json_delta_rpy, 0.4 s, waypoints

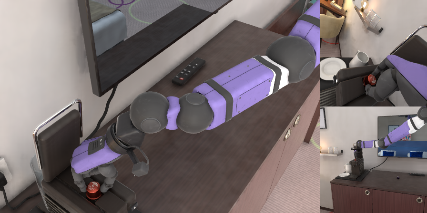R 678 -338 1148, 4 -6 -100, 65 -75 7, 10, tips 16 24 121, 16 66 122, 7 32 70, -8 29 64, -17 31 57. Camera 953 51 1779, -60 -45 -66, -60 80 0

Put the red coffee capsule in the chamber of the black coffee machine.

{"arm": {"position": {"x": 0.2, "y": -0.2, "z": -3.2}, "rotation": {"roll": 0.0, "pitch": -0.1, "yaw": 0.0}, "grip": 0.00, "thumb": {"thumb_x": 0.1, "thumb_y": 7.7, "thumb_z": -1.5}, "index": {"index_x": 1.1, "index_y": -7.4, "index_z": -1.5}, "middle": {"middle_x": -0.1, "middle_y": -0.5, "middle_z": 0.6}, "ring": {"ring_x": -0.4, "ring_y": 0.4, "ring_z": -0.7}, "little": {"little_x": 0.5, "little_y": 0.0, "little_z": 0.7}}}
